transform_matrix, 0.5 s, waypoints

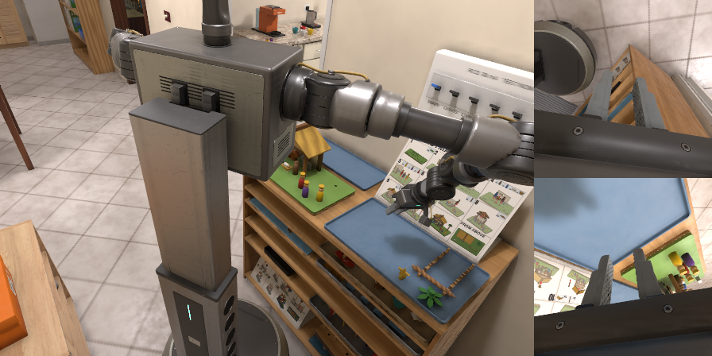R 310 -474 147, 26 42 -87, -64 75 17, 25. L 421 381 134, 1 0 -100, 100 -4 1, 25. Base. Camera -609 -432 862, 73 33 -59, 43 -90 4
right matrix: -0.725 -0.639 0.257 0.310 -0.512 0.749 0.420 -0.474 -0.461 0.173 -0.870 0.147; gripper: 0.025
left matrix: 0.039 0.999 0.005 0.421 0.999 -0.039 -0.002 0.381 -0.002 0.005 -1.000 0.134; gripper: 0.025
base: 0.000 0.000 0.000

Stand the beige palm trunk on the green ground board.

right matrix: -0.343 -0.892 0.294 0.205 -0.683 0.452 0.574 -0.630 -0.645 -0.004 -0.764 0.066
left matrix: 0.039 0.999 0.006 0.421 0.999 -0.039 -0.002 0.381 -0.002 0.006 -1.000 0.134
